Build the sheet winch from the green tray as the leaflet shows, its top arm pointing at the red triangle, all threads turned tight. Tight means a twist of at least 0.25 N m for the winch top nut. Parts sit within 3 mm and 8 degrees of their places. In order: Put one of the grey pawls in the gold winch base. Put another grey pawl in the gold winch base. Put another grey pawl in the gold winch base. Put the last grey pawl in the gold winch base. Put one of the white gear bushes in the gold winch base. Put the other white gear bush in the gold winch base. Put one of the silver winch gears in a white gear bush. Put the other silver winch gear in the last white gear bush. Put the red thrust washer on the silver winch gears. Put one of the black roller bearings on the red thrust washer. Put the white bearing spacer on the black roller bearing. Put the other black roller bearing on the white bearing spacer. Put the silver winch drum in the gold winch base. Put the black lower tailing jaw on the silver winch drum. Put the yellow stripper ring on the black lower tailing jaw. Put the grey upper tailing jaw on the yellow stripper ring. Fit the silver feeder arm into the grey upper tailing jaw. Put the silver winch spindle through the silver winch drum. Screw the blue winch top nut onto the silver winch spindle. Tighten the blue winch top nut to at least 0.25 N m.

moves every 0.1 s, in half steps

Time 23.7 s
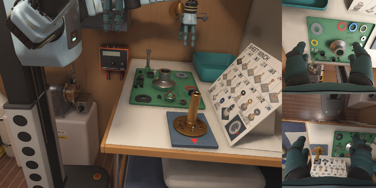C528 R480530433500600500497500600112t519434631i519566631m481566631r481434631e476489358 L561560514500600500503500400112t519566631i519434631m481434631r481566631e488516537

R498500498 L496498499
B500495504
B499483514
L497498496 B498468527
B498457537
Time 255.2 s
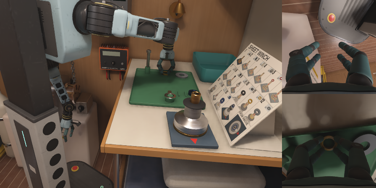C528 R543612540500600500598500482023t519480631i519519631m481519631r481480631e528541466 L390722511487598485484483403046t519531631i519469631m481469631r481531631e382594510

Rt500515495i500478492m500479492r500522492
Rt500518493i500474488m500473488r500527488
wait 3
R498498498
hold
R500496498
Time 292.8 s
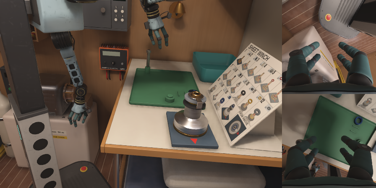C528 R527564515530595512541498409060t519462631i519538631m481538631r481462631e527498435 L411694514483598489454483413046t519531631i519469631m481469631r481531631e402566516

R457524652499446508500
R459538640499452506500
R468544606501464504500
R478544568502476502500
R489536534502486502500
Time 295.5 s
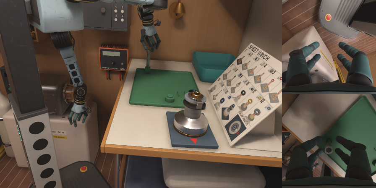C528 R519579542520596519569500427030t519477630i519522630m481522630r481478630e514508457 L411695515483598489454483413046t519531631i519469631m481469631r481531631e403566515

Rt500498501i500503501m500503501r500497501
hold
Rm500507502r500492502
Rr500495501
Rm500502500r500498500
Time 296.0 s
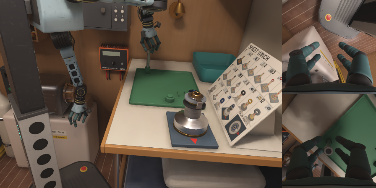C528 R519580542520596519569500427033t519475631i519524631m481526631r481474631e514509457 L411695515483598489454483413046t519531631i519469631m481469631r481531631e403566515

R498498498
Ri500501500r500501500
hold
R498498498
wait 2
Rm500488501r500512500
Rm500480494r500521494
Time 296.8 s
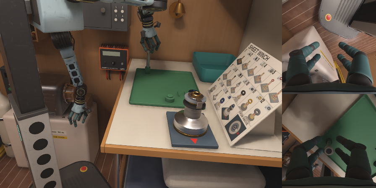C528 R519580542520596519569500427035t519475631i519525631m481522631r481479631e514509457 L411695515483598489454483413046t519531631i519469631m481469631r481531631e403566515

Rm500480494r500521493
Rm500479492r500521492
Rm500480492r500520492
hold
Rr500520491
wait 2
R498488498
R497474496
R499442494
R501414484
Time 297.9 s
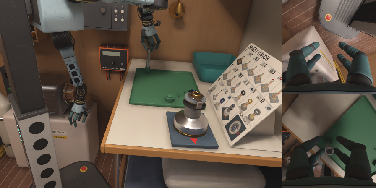C528 R519577542520596519569500427035t519475631i519525631m481519631r481482631e515507457 L411695515483598489454483413046t519531631i519469631m481469631r481531631e403566515

R509404456500504500500
R519410424500510500500
R528426396500514500500
R532440382498518500500
R533452373498522500500
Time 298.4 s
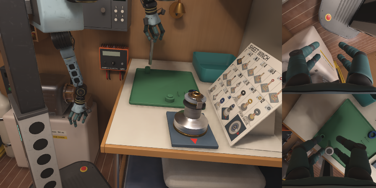C528 R523561528521596519564501423035t519475631i519525631m481519631r481482631e524498443 L411695515483598489454483413046t519531631i519469631m481469631r481531631e403566515

R535458371498524500500
R535464371498526500500
R534468369498526502500
R534470369498528502500
R534470367498530500500e502484382
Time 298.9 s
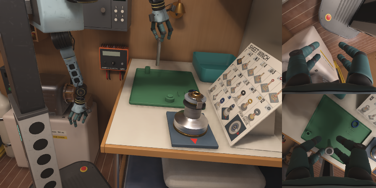C528 R530554505524596515552501414035t519475631i519525631m481519631r481482631e529495419 L411695515483598489454483413046t519531631i519469631m481469631r481531631e403566515

R532470367498530500500
R532470367498532500500
R532472367498532502500
R532472369498532500500
R532472369498532500500
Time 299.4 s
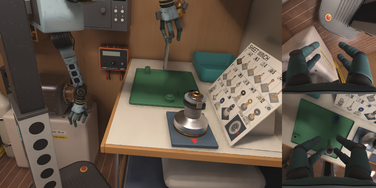C528 R538548476526596510531501405035t519475631i519525631m481519631r481482631e527494394 L411694514483598490454483413046t519531631i519469631m481469631r481531631e403566515

R532470369498532500500
R532470367498532500500
R530470368498532500500
R530470370498532500500
R532470369498530502500
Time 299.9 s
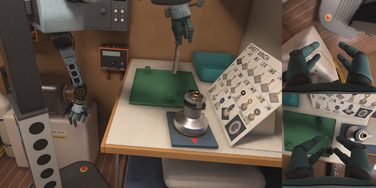C528 R544544452528596505512501401035t519475631i519525631m481519631r481482631e516497373 L411694514483598490454483413046t519531631i519469631m481469631r481531631e403566515

R532472369498528500500
R530472370498526500500
R530474370498526500500
R530476370498524500500e431526448
R529482374498522500500e437528457
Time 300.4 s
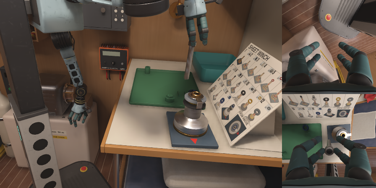C528 R552538424528596499491501400035t519475631i519525631m481519631r481482631e501500359 L411694514483598490454483413046t519531631i519469631m481469631r481531631e403566515

R526490383498518500500
R518500408498512500500
R512506435498508500500
R506506463498506500500
R503504481
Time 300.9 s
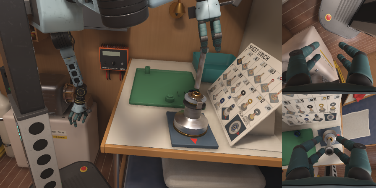C528 R557538406527596496483501401035t519475631i519525631m481519631r481482631e492504353 L411694514483598490454483413046t519531631i519469631m481469631r481531631e402566516

R499502492
hold
hold
hold
hold
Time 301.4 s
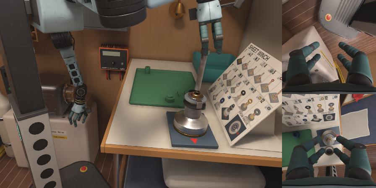C528 R557539405527596495482500402035t519475631i519525631m481519631r481482631e492504353 L411694514483598490454483413046t519531631i519469631m481469631r481531631e402566516

hold
hold
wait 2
R494496503
hold
hold
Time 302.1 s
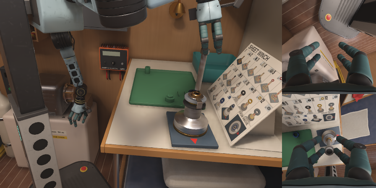C528 R557539405527596495482500402035t519475631i519525631m481519631r481482631e492504353 L411694514483598490454483413046t519531631i519469631m481469631r481531631e402566516

hold
hold
R496504501
R496514503498500500500
R496526503
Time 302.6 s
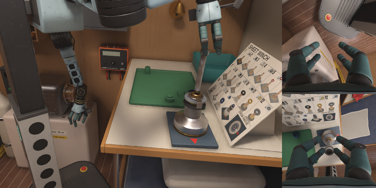C528 R557540405527596495482500402035t519475631i519525631m481519631r481482631e492504353 L411694514483598490454483413046t519531631i519469631m481469631r481531631e403566516

R496538503
R496560501
R496584501
R496606501e493504497
R496618501e498504498
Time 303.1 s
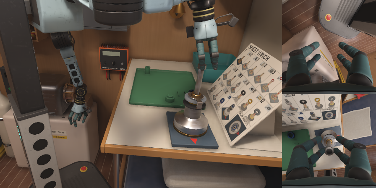C528 R557554406527596494482499402035t519475631i519525631m481519631r481482631e491504353 L411694514483598490454483413046t519531631i519469631m481469631r481531631e402566516

R494612501e502504502
R494600499
R496570501
R496542501
R496518501
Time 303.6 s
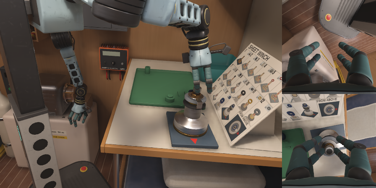C528 R557572406527596494482499402035t519475631i519525631m481519631r481482630e492504353 L411694514483598490454483413046t519531631i519469631m481469631r481531631e402566516

hold
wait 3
R496498501m500490497r500510496
Rm500501500r500501500
Rt500498500i500502500m500502500r500498500
R496494501t500495500i500505500m500504500r500496500
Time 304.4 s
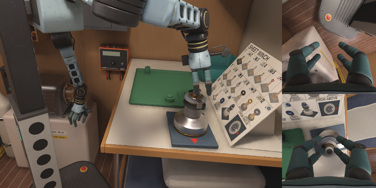C528 R557574406527596494482499402035t519474631i519526631m481521631r481481631e492504353 L411694514483598490454483413046t519531631i519469631m481469631r481531631e402566516

R496486501t500495500i500505500m500509500r500489500
R497476505t500497500i500503500m500509500
R504460528500500502500m500506500
R511452555501498504500
R518474590501496508500
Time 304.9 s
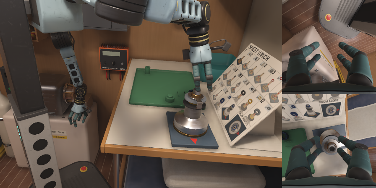C528 R557569409526596495482499402043t519470631i519530631m481530631r481471631e494503354 L411694514483598490454483413046t519531631i519469631m481469631r481531631e402566516

R522506616502496510500
R524536630502496512500
R525556634502494514500
R525568632504494516500
R524572628504494516500e588496626
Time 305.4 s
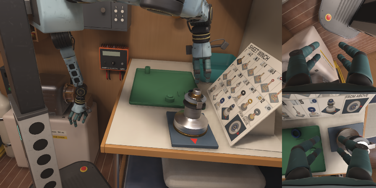C528 R563575433517598496486499401043t519470631i519530631m481530631r481470631e515501372 L411694514483598490454483413046t519531631i519469631m481469631r481531631e402566516

R524576628504494516500
R524578626504494514500
R526580626504494514500
R524582626504494514500
R523584622504494512500
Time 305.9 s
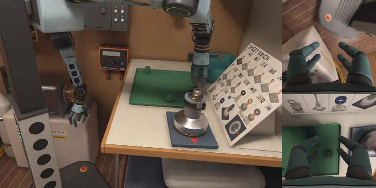C528 R568591459505600498490499401043t519470631i519530631m481530631r481470631e528504401 L411694514483598489454483413046t519531631i519469631m481469631r481531631e402566516

R522584614504494510500
R514574589503496506500
R508558562503498504500
R503540534
R502524516
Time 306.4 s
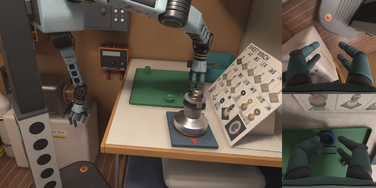C528 R571604476500600499492499400043t519470631i519530631m481530631r481470631e527516424 L411695515483598489454483413046t519531631i519469631m481469631r481531631e402566516

hold
hold
hold
hold
hold
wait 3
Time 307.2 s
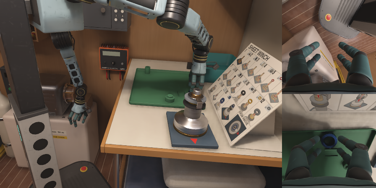C528 R572607477500600500492500400043t519470631i519530631m481530631r481470631e527517425 L411694514483598489454483413046t519531631i519469631m481469631r481531631e402566516

hold
R498498498
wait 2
R496506499
R496514499
R496524499
R498528498
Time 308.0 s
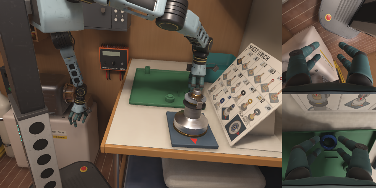C528 R572609477500600500492500400043t519470631i519530631m481530631r481470631e526518426 L411694514483598489454483413046t519531631i519469631m481469631r481531631e402566516

R496524499
R496518499
R498510498
hold
hold
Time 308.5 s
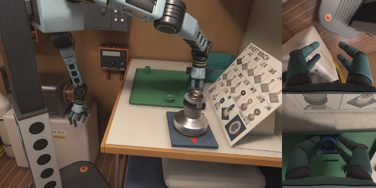C528 R572613476500600500492500400043t519470631i519530631m481530631r481470631e525521428 L411694514483598489454483413046t519531631i519469631m481469631r481531631e402566516

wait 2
Rt500505500i500495500m500495500r500510500
hold
Rt500505500m500495500r500505500
Rt500505500i500500501m500495500r500499500
Rt500501500i500501500m500498500r500499500
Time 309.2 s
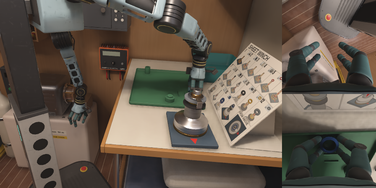C528 R572613477500600500492500400036t519475631i519527631m481526631r481476631e525521428 L411694514483598489454483413046t519531631i519469631m481469631r481531631e402566516

Rt500505498i500490497m500491497r500511497
Rt500511497i500479494m500482494r500520494
Rt500516494i500473490m500475490r500526490
R496492501i500475491m500476491r500524491
R496482499
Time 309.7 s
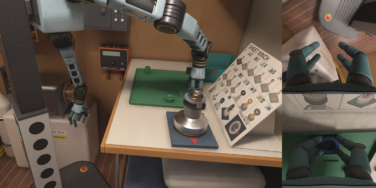C528 R572613477500600500492500400031t519478630i519524631m481523630r481478631e525521428 L411694514483598489454483413046t519531631i519469631m481469631r481531631e402566516

R494460485
R488434461
R479412432500502500500t499514496
R471404407
R467402390500504502500
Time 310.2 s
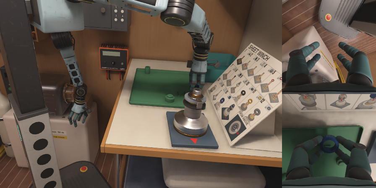C528 R570600468501600500492500400031t519478630i519524631m481523630r481478631e529511412 L411695515483598489454483413046t519531631i519469631m481469631r481531631e402566516

R463406382500506502500
R463410378500506502500
R462412376500506502500
R462414376498506502500
R462416374498506502500
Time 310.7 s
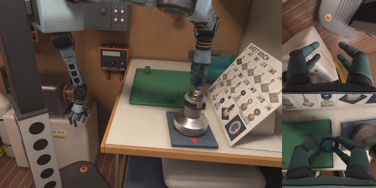C528 R563582444501600501488501401031t519477630i519524631m481523630r481478631e522502383 L411694514483598489454483413046t519531631i519469631m481469631r481531631e402566516

R460418375498506502500
R460422373498506502500
R461430368498506502500
R461442366498506502500
R463464380e412518431
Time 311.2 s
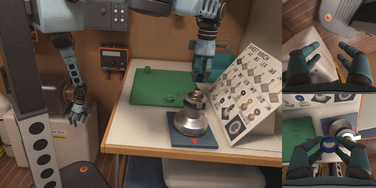C528 R556567418501600501483501401031t519478630i519524631m481523630r481478631e505501362 L411694514483598489454483413046t519531631i519469631m481469631r481531631e402566516

R472492409
R481512444
R490518473
R494512489
hold
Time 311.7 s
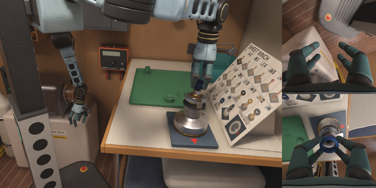C528 R553568406500600500483500402031t519478630i519524631m481523630r481478631e496503355 L411694514483598490454483413046t519531631i519469631m481469631r481531631e402566517

hold
R496500499
hold
hold
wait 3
R496504503
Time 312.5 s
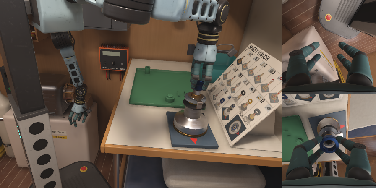C528 R553569406500600500483500402031t519478630i519524631m481523630r481478631e496503355 L411694514483598490454483413046t519531631i519469631m481469631r481531631e402566517

R497510505500500498500
R497518505
R496522503
R496524501
R496522501
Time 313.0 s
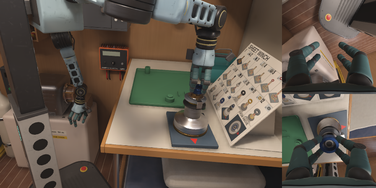C528 R553573406500600500482500402031t519478630i519524631m481523630r481478631e497503356 L411694514483598490454483413046t519531631i519469631m481469631r481531631e402566517

R496518501
R496514501
hold
hold
R498500500
